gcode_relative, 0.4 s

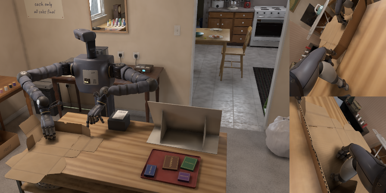R 604 -79 17, 1 0 -100, 80 60 1, 55, tips 12 8 124, 20 77 125, 4 79 125, -12 78 122, -28 80 109. L 502 174 56, 12 11 -99, -82 57 -4, 72, tips 15 13 123, 16 -104 124, 6 -44 74, -10 -40 67, -21 -39 60. Base. Camera 1844 808 945, -88 -20 -43, -21 98 -3

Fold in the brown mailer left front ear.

T1 G91 G1 X0.0 Y0.0 Z0.0 A0.0 B0.0 C0.0 S16.2
T1 M100 (thumb) 1.5 24.4 -6.3
T1 M100 (index) -0.4 -13.9 -2.7
T1 M100 (middle) -0.4 -5.5 -1.7
T2 G91 G1 X15.6 Y-47.0 Z8.7 A-0.1 B0.1 C12.8 S72.3
